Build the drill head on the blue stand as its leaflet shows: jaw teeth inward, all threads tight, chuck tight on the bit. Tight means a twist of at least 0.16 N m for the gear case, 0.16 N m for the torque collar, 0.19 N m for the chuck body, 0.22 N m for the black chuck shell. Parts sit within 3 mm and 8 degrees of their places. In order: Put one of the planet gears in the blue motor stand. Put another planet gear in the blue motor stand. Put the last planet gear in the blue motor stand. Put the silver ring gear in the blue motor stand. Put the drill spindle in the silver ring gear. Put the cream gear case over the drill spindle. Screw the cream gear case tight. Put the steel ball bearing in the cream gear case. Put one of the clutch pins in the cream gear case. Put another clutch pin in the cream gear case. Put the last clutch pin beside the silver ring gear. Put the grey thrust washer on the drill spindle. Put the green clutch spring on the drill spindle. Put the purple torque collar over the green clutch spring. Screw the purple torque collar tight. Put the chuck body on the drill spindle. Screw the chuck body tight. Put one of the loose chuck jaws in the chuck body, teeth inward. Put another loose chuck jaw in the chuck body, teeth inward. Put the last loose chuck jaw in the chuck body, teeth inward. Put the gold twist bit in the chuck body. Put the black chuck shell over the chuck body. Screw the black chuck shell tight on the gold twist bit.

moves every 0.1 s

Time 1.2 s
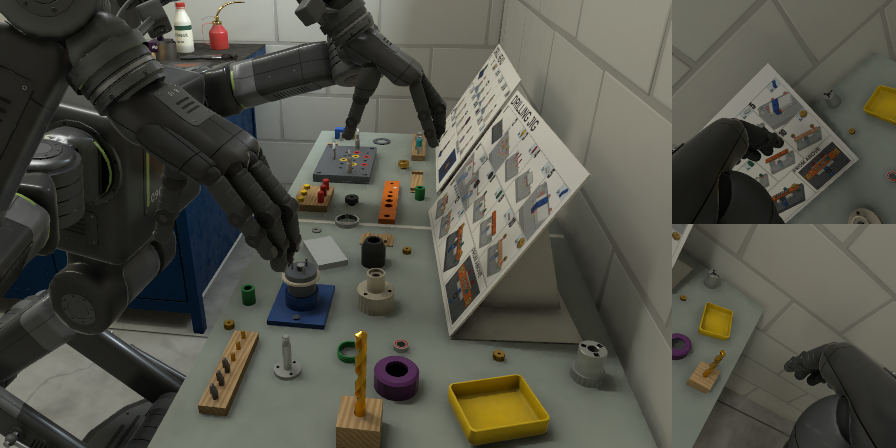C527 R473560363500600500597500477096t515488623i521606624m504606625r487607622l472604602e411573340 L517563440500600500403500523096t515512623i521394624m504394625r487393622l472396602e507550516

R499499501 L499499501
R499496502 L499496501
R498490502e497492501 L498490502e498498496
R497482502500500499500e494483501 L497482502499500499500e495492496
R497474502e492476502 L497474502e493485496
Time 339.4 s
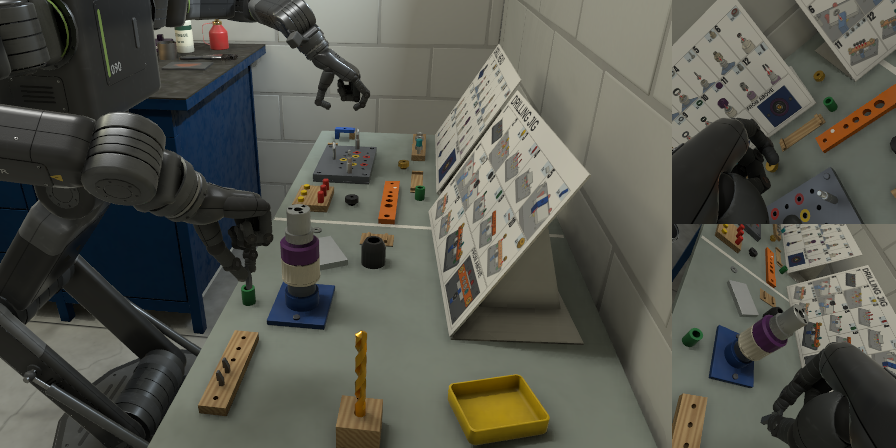C527 R470594410522597498558489581000t515539624i516556625m507545564r490542557l478541552e373534381 L502592571500600500401500514033t515486608i516420609m506456574r490459566l478460560e438541644

R521470543501524500500
R521470542500523500500
R522470543500522500500
R522472543500521499500
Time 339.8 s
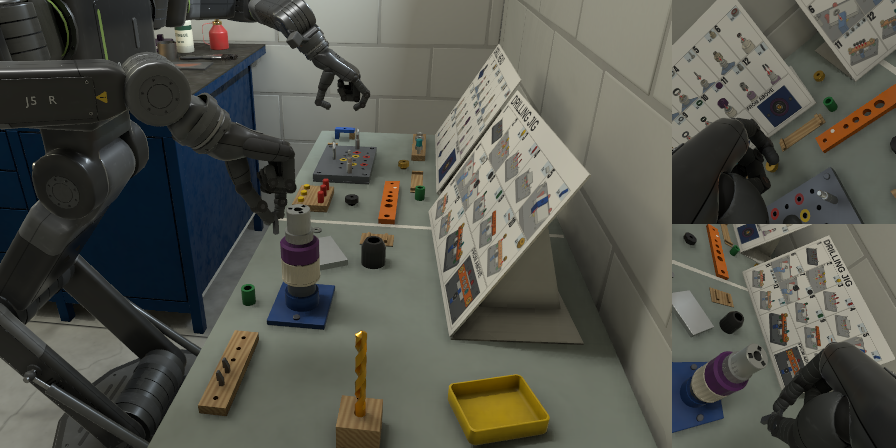C527 R478583426520597491580489559000t515539624i516556625m507545564r490542557l478541552e380533381 L502592571500600500401500514033t515486608i516420609m506456574r490459566l478460560e438541644

R521478540501518499500
R515491530501513500500
R510503520501508500500
R504507509500504500500
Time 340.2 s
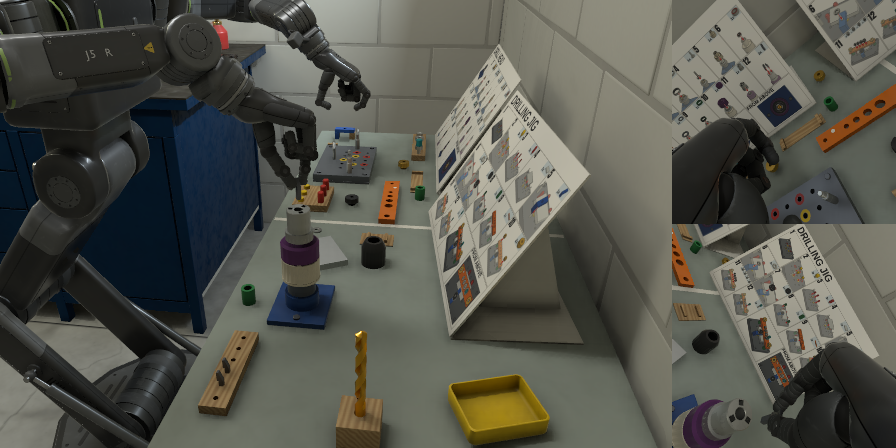C527 R484578438519597488589488544000t515539624i516556625m507545564r490542557l478541552e394531382 L502592571500600500401500514033t515486608i516420609m506456574r490459566l478460560e438541644

R501504503
hold
hold
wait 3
R500500499
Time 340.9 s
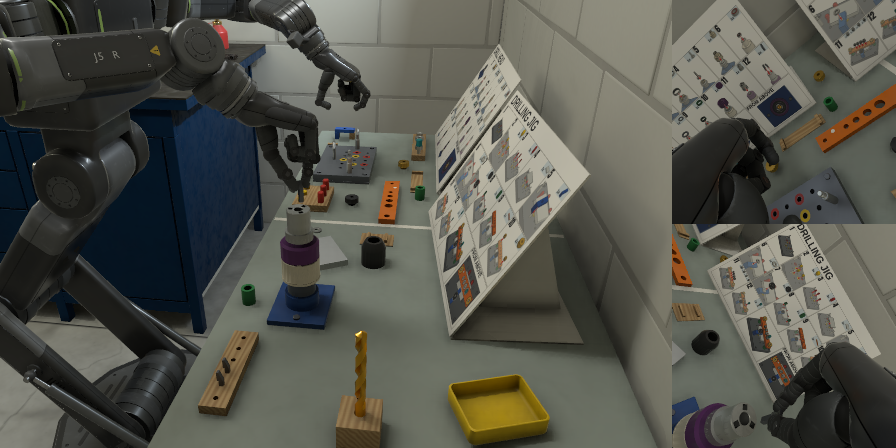C527 R485579439519597488590488543000t515539624i516556625m507545564r490542557l478541552e395531382 L502592571500600499401500514033t515486608i516420609m506456574r490459566l478460560e438541644

hold
R499500499
hold
hold
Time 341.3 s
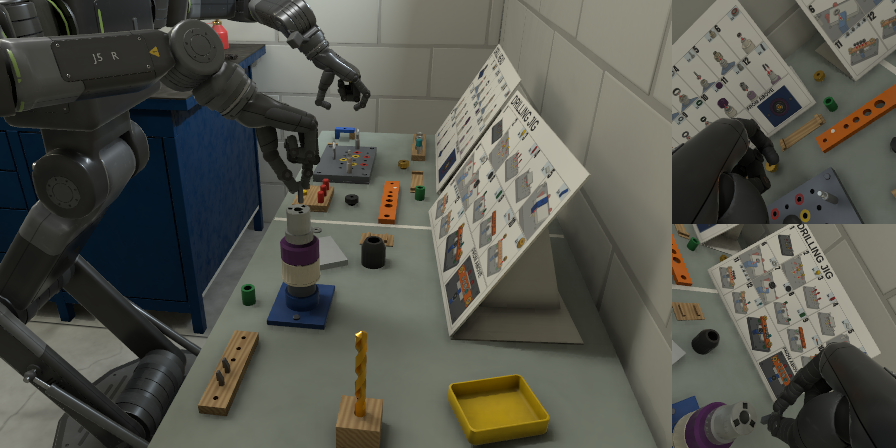C527 R484579439519597488590488543000t515539624i516556625m507545564r490542557l478541552e395531382 L502592571500600500401500514033t515486608i516420609m506456574r490459566l478460560e438541644

hold
R500506501499504500500
R500512501498508500500e508500501
R500511502e509499502
R500504501499503499500
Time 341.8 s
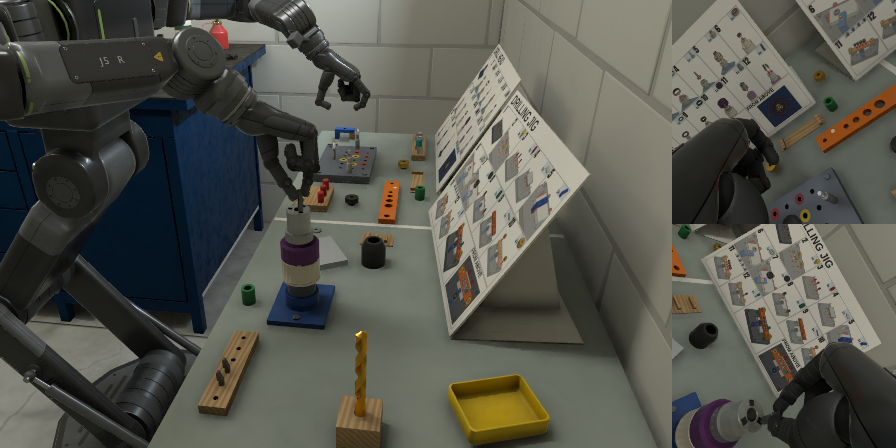C527 R484583439518597485592489537000t515539624i516556625m507545564r490542557l478541552e397531382 L502592571500600500401500514033t515486608i516420609m506456574r490459566l478460560e438541644

hold
hold
R500499499
Rt502507498r500501500
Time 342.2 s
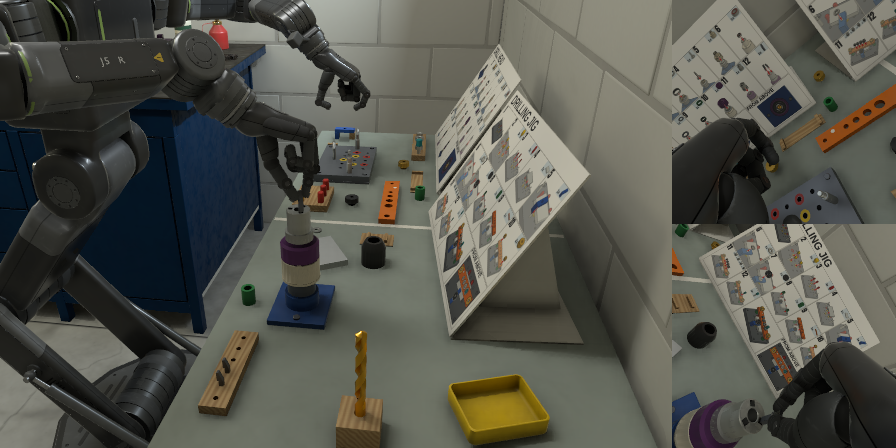C527 R484583439519597484592488536000t515539624i516556625m507545564r490542557l478541552e397531382 L502592571500600499401500514033t515486608i516420609m506456574r490459566l478460560e438541644

R500500499501501500500
R500501500
hold
R500501500
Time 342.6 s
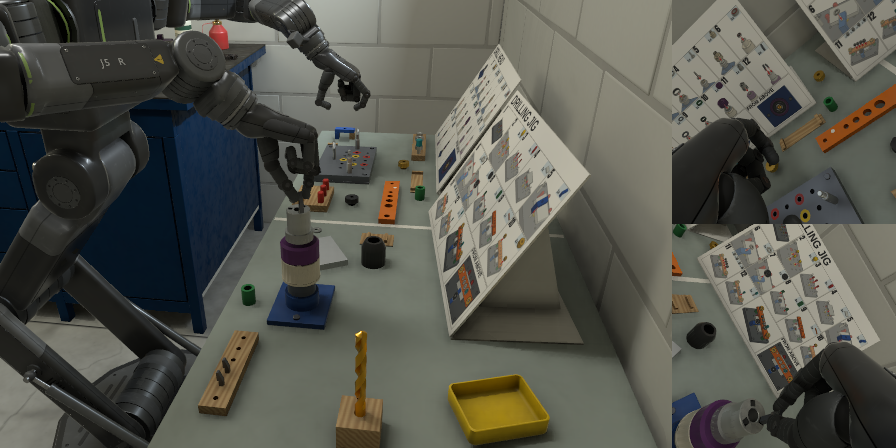C527 R485583439519597485593488535000t515539624i516556625m507545564r490543557l478541552e397531382 L502592571500600500401500514033t515486608i516420609m506456574r490459566l478460560e438541644

hold
R500501500
hold
R500501500
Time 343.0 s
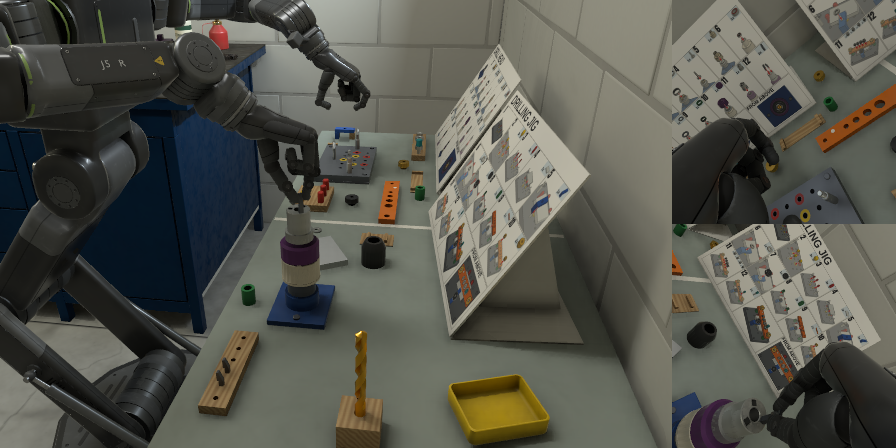C527 R485584439519597485593488535000t515539624i516556625m507545564r490543557l478541552e397531382 L502592571500600499401500514033t515486608i516420609m506456574r490459566l478460560e438541644

R499501500
R499502500
R499504500
R500504500
